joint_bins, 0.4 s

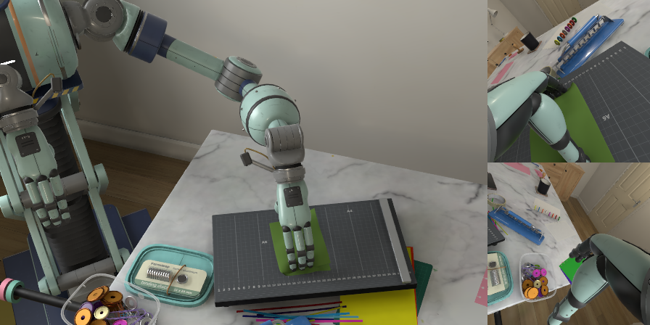R joints 108 20 -87 107 -108 92 -93, 515 11 1047, 0 0 -100, 100 0 0, 96, tips 15 -12 123, 21 106 124, 4 106 125, -13 107 122. L joints 37 51 -23 84 60 -67 -6, 621 422 811, 1 0 -100, -97 26 -1, 96, tips 15 16 121, 22 -111 122, 4 -111 123, -13 -111 119. Torso joints 321. Camera 1459 49 1891, -69 24 -68, 39 92 -8

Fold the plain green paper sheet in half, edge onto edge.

128 128 128 127 128 128 128 255 128 128 128 128 128 128 128 128 128 128 128 128 127 127 128 126 128 130 127 254 128 125 129 128 131 129 128 129 128 128 131 130 128
